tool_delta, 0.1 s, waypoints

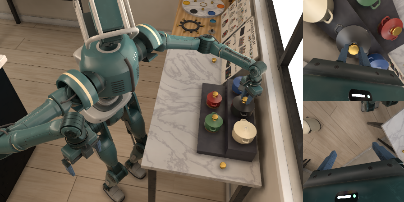R -224 836 459, 0 100 0, 63 0 78, 110. L 496 1026 918, 0 100 0, -39 0 92, 31. Base. Camera 1216, 1 75 66, 100 -1 0

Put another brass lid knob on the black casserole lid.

R499500500500500500500 L501499504500500551469 B500500500
